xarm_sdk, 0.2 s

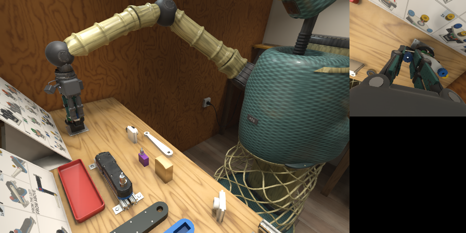R 910 -265 111, 0 -1 -100, 43 -90 1, 22. Base. Camera 814 501 485, -37 -79 -49, -92 40 4
arm.set_servo_cartesian([909.7, -264.6, 110.8, 179.5, 0.2, 25.4])
arm.set_gripper_position(168)
base.move(0.0, 0.0, 0.0)

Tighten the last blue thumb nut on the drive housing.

arm.set_servo_cartesian([910.4, -264.1, 111.4, 179.6, 0.2, 24.8])
arm.set_gripper_position(0)
base.move(0.2, 0.0, 0.0)
